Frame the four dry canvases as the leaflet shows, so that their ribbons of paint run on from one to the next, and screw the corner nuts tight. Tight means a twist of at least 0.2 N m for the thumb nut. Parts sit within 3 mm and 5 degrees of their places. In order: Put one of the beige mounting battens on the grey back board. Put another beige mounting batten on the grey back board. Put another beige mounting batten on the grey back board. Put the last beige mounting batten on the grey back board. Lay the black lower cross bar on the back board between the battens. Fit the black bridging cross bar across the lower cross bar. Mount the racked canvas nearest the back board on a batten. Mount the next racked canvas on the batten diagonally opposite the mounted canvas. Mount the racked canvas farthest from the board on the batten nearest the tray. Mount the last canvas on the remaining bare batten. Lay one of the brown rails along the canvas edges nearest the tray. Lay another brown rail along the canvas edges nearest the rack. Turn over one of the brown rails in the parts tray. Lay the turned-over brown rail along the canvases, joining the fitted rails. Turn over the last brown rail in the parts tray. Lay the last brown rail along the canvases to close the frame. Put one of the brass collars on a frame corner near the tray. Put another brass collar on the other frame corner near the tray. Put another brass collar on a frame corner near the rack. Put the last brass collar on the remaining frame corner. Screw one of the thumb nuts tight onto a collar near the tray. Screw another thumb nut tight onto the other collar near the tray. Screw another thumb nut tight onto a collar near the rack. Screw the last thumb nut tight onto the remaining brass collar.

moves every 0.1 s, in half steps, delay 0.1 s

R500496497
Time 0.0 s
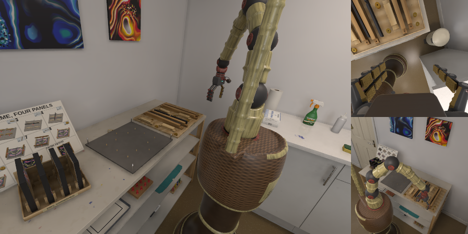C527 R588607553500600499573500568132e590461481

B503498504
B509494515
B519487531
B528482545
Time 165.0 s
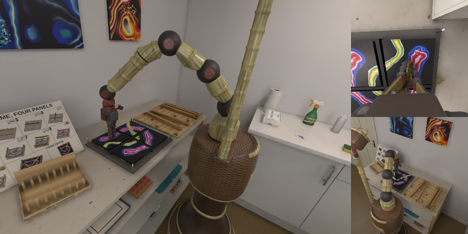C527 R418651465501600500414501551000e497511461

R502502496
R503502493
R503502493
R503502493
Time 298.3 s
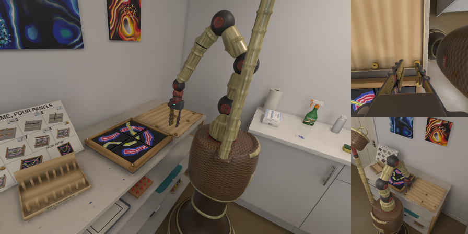C527 R515644511500600498586499448033e557484479

R556498607
R556498607
R554498605
R554496605
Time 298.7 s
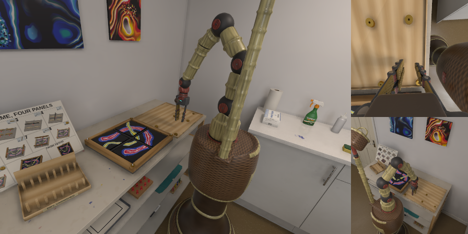C527 R527644535500600498586499448033e560487491

R554496605
R554498605
R554498605
R554498605
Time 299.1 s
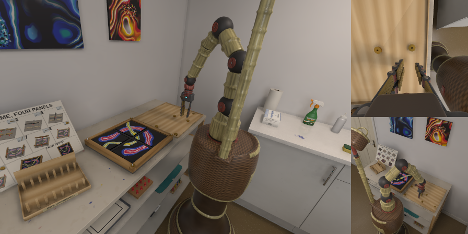C527 R536643553500600498586499448033e563489499

R553496604
R553496604503500498500
R552496605
R552498602
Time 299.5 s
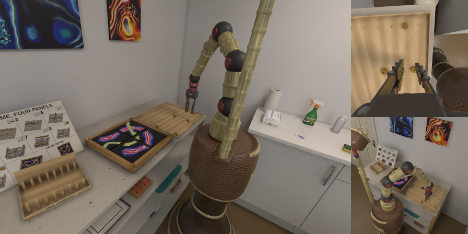C527 R548643576500600498586499448033e568495514

R551498600
R547498594
R535506568
R522514541
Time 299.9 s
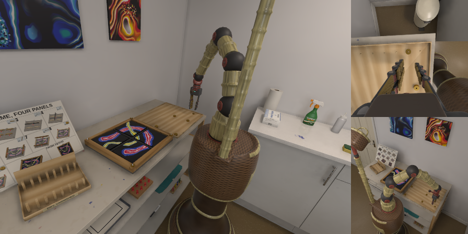C527 R558644596500600498586499448033e571501524

R510512515
hold
hold
hold
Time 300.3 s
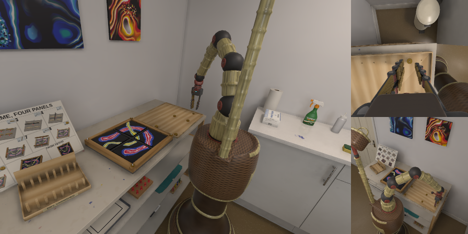C527 R560646599500600499586499448033e572502526

hold
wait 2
R499498496
hold
hold
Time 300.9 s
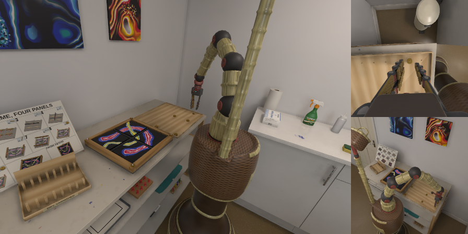C527 R560646599500600499586499448033e571502526

hold
R501514497
R501534497
R501548494
